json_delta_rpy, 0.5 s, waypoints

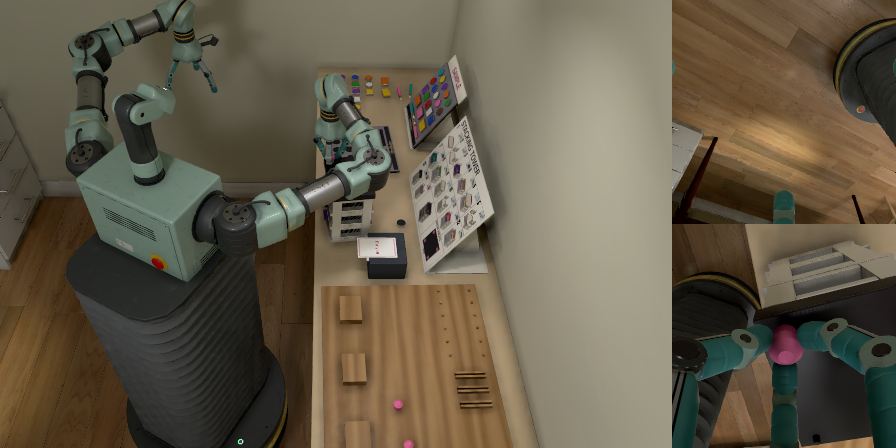R 548 -177 223, 0 -1 -100, -14 -99 1, 19, tips 0 -17 146, 17 9 146, -14 9 146. L 561 330 308, 0 0 -100, 0 -100 0, 142, tips 0 82 147, 71 -41 147, -71 -41 147. Base. Camera -634 -809 1391, 60 31 -74, 48 -88 2

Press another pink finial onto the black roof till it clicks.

{"right": {"position": {"x": -2.5, "y": -3.6, "z": 22.2}, "rotation": {"roll": 0.0, "pitch": 0.2, "yaw": 0.0}, "grip": 0.28, "thumb": {"thumb_x": 0.0, "thumb_y": -10.8, "thumb_z": 0.4}, "index": {"index_x": 8.0, "index_y": 5.4, "index_z": -0.1}, "middle": {"middle_x": -9.9, "middle_y": 5.4, "middle_z": 0.3}}, "left": {"position": {"x": 0.1, "y": -0.4, "z": 0.1}, "rotation": {"roll": 0.1, "pitch": 0.0, "yaw": 0.0}}, "base": {"forward": -0.1, "left": 0.0, "turn_left": 0.0}}
